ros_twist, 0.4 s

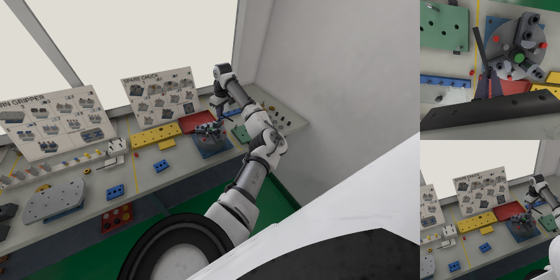R 761 -344 1003, 0 0 -100, -35 94 0, 7. Base. Head -26 49. Camera 240 -34 1479, 60 -29 -75, -44 -90 0

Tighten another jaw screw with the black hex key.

twist: {linear: {x: 0.000, y: 0.000, z: -0.005}, angular: {x: 0.00, y: 0.00, z: 0.00}}
gripper: {position: 0.000}
cmd_vel: {linear: {x: 0.000, y: 0.000}, angular: {z: 0.000}}
head: {pan: 0.00, tilt: 0.00}
